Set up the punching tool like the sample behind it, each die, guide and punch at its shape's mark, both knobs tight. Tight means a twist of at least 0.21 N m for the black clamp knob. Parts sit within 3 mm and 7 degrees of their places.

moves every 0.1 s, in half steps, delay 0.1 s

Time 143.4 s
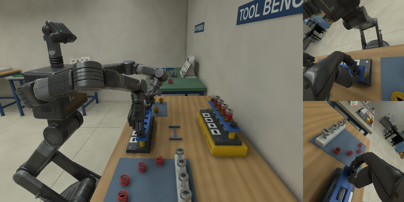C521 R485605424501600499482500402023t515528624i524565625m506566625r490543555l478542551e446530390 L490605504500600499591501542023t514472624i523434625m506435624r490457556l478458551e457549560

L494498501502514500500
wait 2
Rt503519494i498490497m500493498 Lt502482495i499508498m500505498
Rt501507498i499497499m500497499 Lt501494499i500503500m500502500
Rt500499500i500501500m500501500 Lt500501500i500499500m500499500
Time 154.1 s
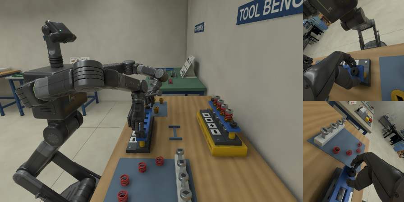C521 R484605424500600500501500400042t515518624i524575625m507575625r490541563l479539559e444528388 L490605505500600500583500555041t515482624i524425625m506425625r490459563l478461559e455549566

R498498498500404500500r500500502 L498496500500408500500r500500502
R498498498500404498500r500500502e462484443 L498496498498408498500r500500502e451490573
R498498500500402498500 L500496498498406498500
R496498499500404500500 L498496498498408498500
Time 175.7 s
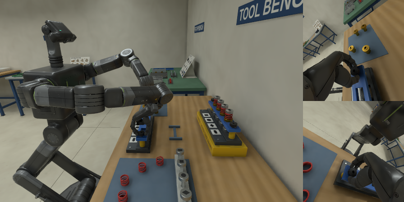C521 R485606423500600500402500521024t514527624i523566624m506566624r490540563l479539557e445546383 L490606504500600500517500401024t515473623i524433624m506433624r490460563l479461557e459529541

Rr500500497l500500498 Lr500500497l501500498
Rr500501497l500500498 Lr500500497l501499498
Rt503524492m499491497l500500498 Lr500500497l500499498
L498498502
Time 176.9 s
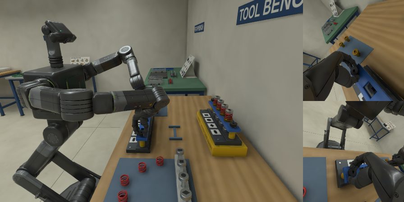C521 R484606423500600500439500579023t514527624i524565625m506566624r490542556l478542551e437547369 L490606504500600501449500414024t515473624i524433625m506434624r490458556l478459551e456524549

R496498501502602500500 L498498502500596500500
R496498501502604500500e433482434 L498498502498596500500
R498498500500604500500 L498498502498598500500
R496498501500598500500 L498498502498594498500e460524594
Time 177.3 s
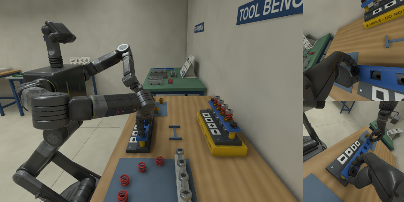C521 R484606423500600500503500600023t514527624i524566625m506566624r490542556l478542551e424544356 L490606504500600500407500463024t516472624i524433625m506434624r490457556l478458551e449522564

R498498500500592498500 L500498500500588498500
R498498500500586498500e466442486 L500498500500580500500e462538580
R498498500502576500500 L500498500500572500500t501478493m500509497
R496498501502568500500 L500498500498566500500t500485496i499506498m500506498
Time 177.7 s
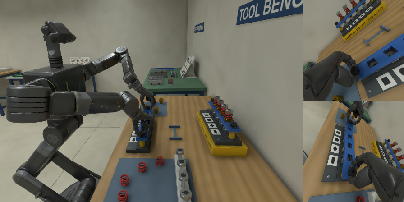C521 R483606423500600500559500581023t514527624i524566625m506566624r490542556l478542551e417535352 L490606504500600500402500519024t515473624i524433625m506434624r490457556l478458551e442529579

R496500501500564500500e492468503 L498498500500562500500
R496500501500564500500e498500498 L498498500500564500500
R496500501500568500500e503528494 L498498500500566500500
R496500501500570500500e512542496 L498498498500568500500
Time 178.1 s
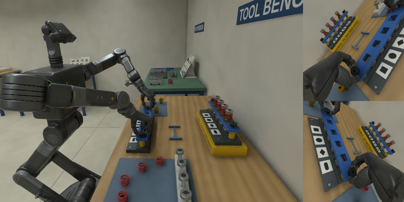C521 R483606423500600500587500549023t514528624i524566625m506566624r490542556l478542551e417533352 L490606504500600500419500559024t515473624i524433624m506434624r490457556l478458551e438529585

R498498500500570500500t505523492m500490496r500501500 L498498498500566500500e494520515
R498498500500568498500 L498498498500564498500e500554518
R498498500500568500500 L498498500500566500500t502480494i499508498m500507498e505574520
R498500500500574500500 L498498498500574500500t502478493i499509498m500508497e513584506
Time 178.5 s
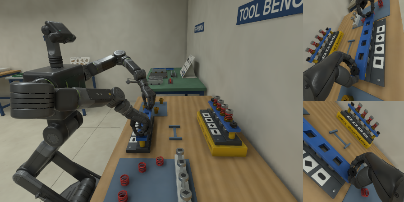C521 R483606424501600501600499504023t515528624i524566625m506566624r490543556l478542551e422536355 L490606504500600501452500588024t515473624i523433624m506434624r490457556l478458551e437537587

R498500500500582500500 L496498499498582500500t501480494i499508498e521582493
R498498500498590500500 L496500499498588500500t501483495m500506498
R498498500498596502500 L496500499500594500500t501482495m500507498
R498500500498600502500e563490578 L496498499500598500500t501484495i499507498m500506498
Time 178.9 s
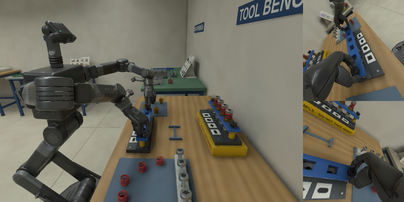C521 R483606424501600500585499447023t515527624i524566625m506566624r490543556l478542551e433536366 L490606505500600500508500600024t515473624i523433625m506434624r490457556l478458551e443549584

R498498500500602502500 L496500499500602500500t501482494i499508498m500507497
R498498498500602500500e550502574 L496500499500600500500t502479494i499509498m500509497
R498500498500602502500e542500573 L496500499502600500500t502477492i499510497m500510496
R496500499498588502500e529478569 L496498499502586500500e542494424
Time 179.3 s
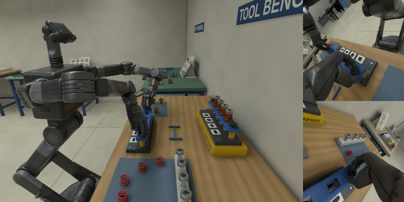C521 R484606424501600500532500405023t515527624i524566625m506565624r490543556l478542551e442535380 L490606505500600499570501572024t515473624i523433625m506434624r490457556l478458551e453552570

R496498499498572502500t504521494m500492497e519474554 L496498499502570500500t502479494i499509498m500508497
R496498499500546500500t502510498i499495499m500496499 L494498501502544500500t501491498i499504499m500504499
Rt499500500i500501500m499500500 Lt500500499i500499500m500499500
Rt500499500m500501500 Lt500501500
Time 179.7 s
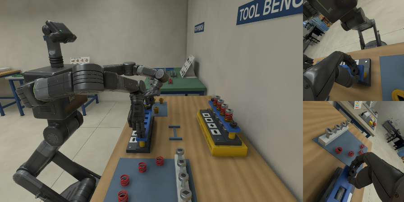C521 R484606424501600500497500400025t515526624i524566625m506566624r490543556l478542551e445532387 L490606504499600498589501545026t515475624i523433625m506434624r490457556l478458551e457551561

R498500500500500502500t500499500i500502500m500502500 Lt500501500i500498500m500498500
R498500500t500499500i500502500m500502500 Li500497500m500497500
Rt500497500i500504500m500504500 Lt500502500i500495500m500496500
Rt500493500i500506501m500506501r500498503l500498504 Lt501506500i500494501m500494501r500502504l500502504
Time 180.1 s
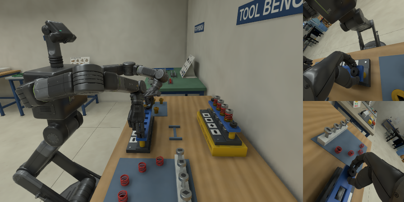C521 R484606424500600500497500400030t515524624i525570625m506569624r490543556l478542551e445532388 L490606505500600499589501545032t514477624i523430625m506431624r490457556l478458551e457551561

Rt500494500m500506501r500499503l500499503 Lt501506500m500495501r500501504l500501503
Ri499503500r500498506l501498505 Lt501503500r500502507l501502505
Rr500500504l501500503 Lm500498500l500500503
Rr500500504l500500503 Lr500500503l500500503
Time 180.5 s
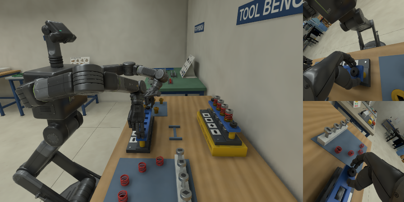C521 R484606424500600500497500400041t515518624i524574625m506575625r490541562l478540556e445532388 L490606505500600499589501545041t515482624i523426626m506426625r490460563l478460556e457551561

Ri500501500r500500502l500500502 Li500499500r500500502l500500502
R498498498500486500500r500500502 L498498498500486500500r500500502
R498498498500464500500l501500501 L498498498500466500500l500500501e489496526
R498496500500438500500r500500501l501500501e482482472 L498498500500438500500r500500501l501500501
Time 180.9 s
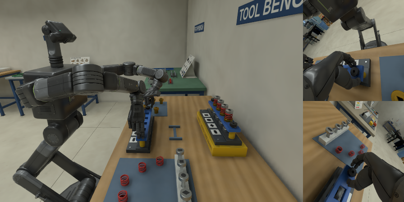C521 R484606424500600500508500400042t515518624i524575625m506575625r490541564l478540558e444531386 L490606504500600499585501553042t515482624i523425626m506425625r490460565l478460558e456551564

R498496500500416498500r500499501 L498498500502418498500
R498496500500404498500l500499501 L498496500500406498500
R496500499500400500500r500499501e457486437 L498496500500402500500l500501501e451490573
R498498498500400500500 L498496500498402500500
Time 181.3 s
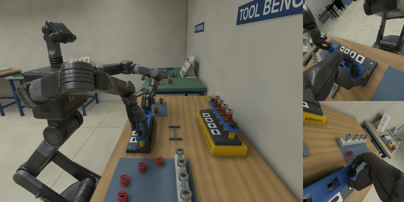C521 R484606424500600500564499424042t515518624i524575625m506575625r490540566l478539559e438528376 L490606505500600501539499592042t515482624i523425626m506425625r490460566l479460559e448550577

R498498498500402500500 L498498500498402498500
R498498498502406500500e442506427 L498498498498406498500e456472548
R498498498502410500500 L498496498500410498500
R500496498502416500500 L498496498500418500500
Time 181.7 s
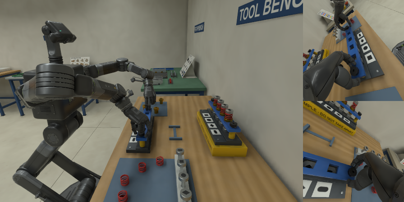C521 R483606424500600500598500479042t515518624i524575625m506575625r490540566l478539560e427528363 L490606505500600501476500597042t515482624i523425626m506425625r490460566l479461559e439544587

R500498498502422500500e451508454 L498498498500424500500e485452506
R500498498502426500500 L498498500498428500500e490468503
R498500498500432500500 L498498498498432500500e496494503
R498498498500436500500e478486489 L498500500500436500500e505526505
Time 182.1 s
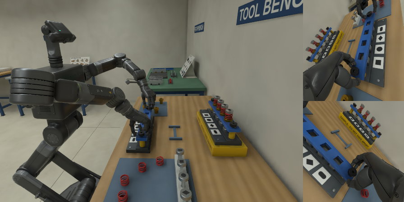C521 R483606423500600500595500530042t515518624i524575625m506575625r490540566l478539560e419529355 L490606504500600500433500574042t515482624i523425626m506425625r490460566l479461559e436539589

R498500500500438500500 L500498500500438500500
R502496500502440498500e488506489 L500494502500440498500
R500498500502440500500e494538483 L500496500500440498500
R500498498500438500500e497562478 L498498498500440498500
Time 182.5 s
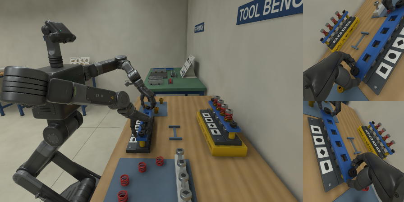C521 R483606423500600500575500566042t515518624i524575625m506575625r490540566l478539560e417530353 L490606504500600500409500540042t515482624i523425626m506425625r490460566l479461559e439542587

R498498498500436500500 L498498498500438500500
R498500498500430500500 L498498498500432500500
R498498500500422500500 L498500500500424500500
R498496502500414500500 L498498500500416500500
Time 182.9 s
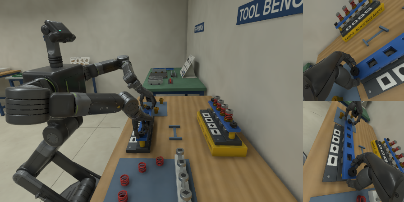C521 R483606423499600500537500593042t515518624i524575625m506575625r490540566l478539560e419541352 L490606504501600500400501495042t515482624i523425626m506425625r490460566l479461559e446542579

R496498503502406500500e549530534 L498498500500408502500e550492421
R496498503502400500500 L498498500500404502500e549490413
R498498502500398498500 L498498500502402500500e543494416
R498498502500398498500 L498498500502402502500e535480415
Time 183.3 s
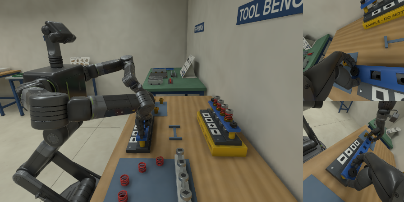C521 R484606423500600501473499596042t515518624i524575625m506575625r490540566l478539560e430546361 L490606504501600500423500437042t515482624i523425626m506425625r490460566l479461559e455541564

R498498502500398498500 L498498500500402502500e527452412
R498498500498398500500 L498498502500400500500e516440411
R498498500498398500500 L496498503500400500500e510450422
R498498500498408500500 L498496500500410500500e505462433
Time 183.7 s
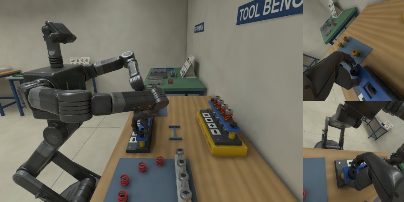C521 R484606423499600501417499556042t515518624i524575625m506575625r490540566l478539560e441548375 L490606504500600500480500402042t515482624i523425626m506425625r490460566l479461559e459532548

R498498500498426498500 L498496500500428500500e504478451
R500498500496450499500t500506500i500495500m500495500 L498496500500452500500t500495500i500506500m500505500
R500496500496476499500t500511500i500489500m500489500 L498496500500478502500t500489500i500511500m500511500
R498500500t500512500i500489500m500489500 L498500500500494502500t500489500i500511500m500511500
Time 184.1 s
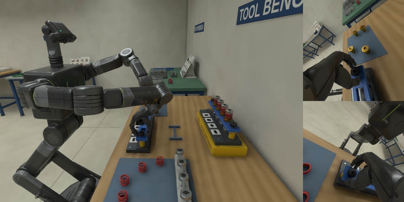C521 R485606423499600500402499522031t515523624i524570625m506569625r490540566l478539560e445547382 L490606504500600500516500401031t515477624i523430626m506430625r490460566l479461559e459529541

Rt501505499i500498499m500498499 Lt500495499i500503499m500502499
R498498500500500500500t502513496i499496498m500496497r500500497l501501498 L498498502t501487497i499505498m500503498r500500497l500499498
Rt503523492i498492497m500492495 Lt502478493i499510497m500508496l501500497
Rt503523492i499490497m500490496r500500497l501501497 Lt503477492i499511496m500509496r500500497l501499497
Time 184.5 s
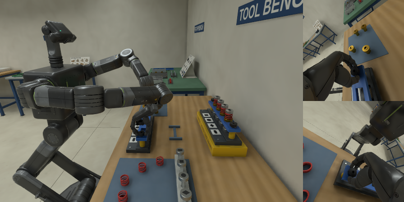C521 R485606423499600500402499521024t515527624i523567625m506566624r490540564l479539558e445547383 L490606504500600501517501401024t515473624i523433625m506434624r490460564l479461558e459530541

Rt503523492i499489497m500489496r500500497 Lt503476492i499513496m499511496r500500497l501499498
Rt503523493r500500497l500500498 Lr500500497l500500498
Rr500500497l500500498 Lr500500497l500500498
Rr500500497l500500498 Lm500510497r500500497l500500498
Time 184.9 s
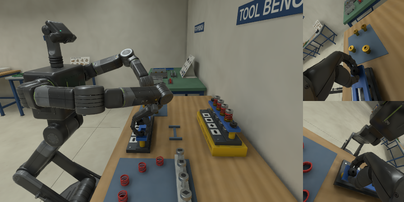C521 R485606423499600500402499521023t515527624i524566624m506566624r490540560l479540555e445547383 L490606504500600501517501401023t515473624i524434625m506435624r490460560l479460555e459529541

R496498501500504500500 L498496502500502498500
R496498501500520500500r500501498l500501498 L498496502500518498500t504475492i498512497r500499498l500499498
R496498501500540500500 L498498502500540500500
R496498501500564500500e478504459 L498498502500564500500
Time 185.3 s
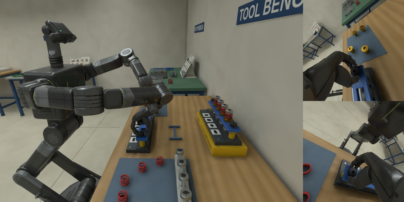C521 R485606423500600500406500533023t515527624i524566624m506566624r490541558l478541553e444548380 L490606504500600500504500400023t515473624i524434625m506435625r490459558l478459552e459529542

R496498501500582500500r500501498l500501498 L498498502500580500500r499499499l500499499
R496498501500592500500e457498433 L498498502500590500500e483476541
R496498501500594500500 L500498500500592500500
R496498501500594500500r499502499 L500498500500590500500i498513496r500499499
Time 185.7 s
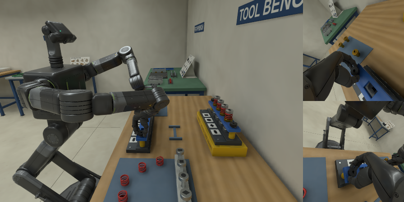C521 R484606423500600500439500579023t514527624i524565624m506566624r490542556l478542551e437547369 L490606504500600501449500414023t516473624i524434625m506435625r490458557l478458551e456524550

R498498500502596500500e441492433 L500498500500590500500e474484564
R498498500502594500500 L498498500500590498500
R498498500502596500500 L498496500500592498500
R498498500500594500500e444474455 L498498500498590500500e463520588
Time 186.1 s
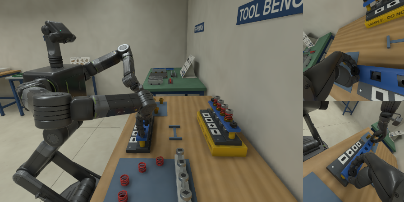C521 R484606423499600500498500600023t514528624i524566624m506566624r489543555l478542551e425545357 L490606504500600501409501459023t516473624i524434625m506435625r490458556l478458551e450523563

R498498500500594498500 L500498500498590500500
R498498502502586498500 L498498500500582500500
R498498500502578498500e475442493 L498498498500574500500e464528563
R498498500502572500500 L498498498500570500500e467534557
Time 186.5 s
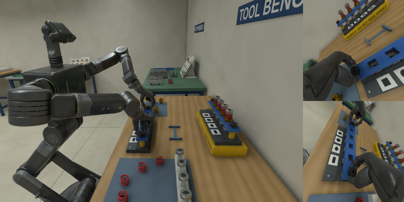C521 R483606423500600500555500584023t515528624i524566625m506566624r489543555l478542551e417537352 L490606504500600501401500516023t516473624i524434625m506435625r490458556l478458551e443528578

R496498501500566500500e493464505 L498498498498566500500
R496498501500562500500e493506493 L498498498498562500500
R498498500500562500500e501532492 L496498499500562500500
R498498500500564500500e507536495 L496498499500562500500t501476492
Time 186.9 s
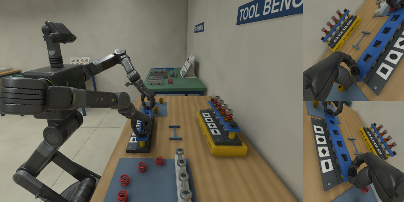C521 R483606423500600500585500553023t514528624i524566625m506566624r489543555l478542551e416535352 L490606504500600500417500556023t516473624i524434625m506435625r490458556l478458551e438530585

R498498500500568500500 L496498499500564500500e493512511
R498498498500564498500 L498498498500560500500e498532514
R498498500500558498500t505523492 L496498499498556500500
R498498498500542500500 L496498499498542500500
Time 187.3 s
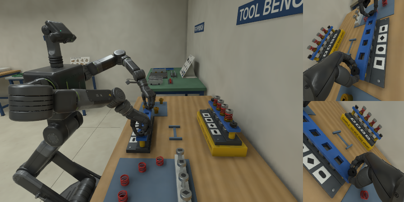C521 R483606424501600500599499514023t513528624i524566625m506566624r489543555l478542551e420538354 L490606504500600500446500584023t516472624i524433625m506435625r490458556l478458551e437535587

hold
R498498498500506500500
hold
hold
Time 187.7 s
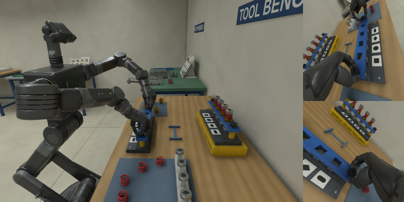C521 R483606424501600500600499504023t513528624i524566625m507566624r489543555l478542551e422538355 L490606504500600499454501589023t517473624i523433625m506436625r490458556l478458551e437537587

hold
Rt507523492m499489496
Lt499476492m500508497
R497498496
hold
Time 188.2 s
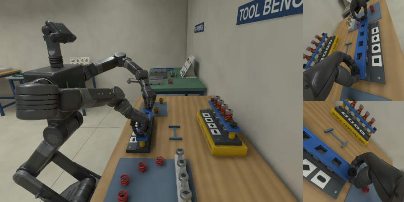C521 R483606424501600500600499505023t514528624i525566625m506566624r489543555l478542551e422538355 L490606504500600499454501589023t517473624i523433625m506435625r490458556l478458551e437537588

hold
R498498498500506500500 L496498497502506500500
R498498498500532500500 L496498499502532500500
R498498498500562500500 L496498499502562500500e516562496
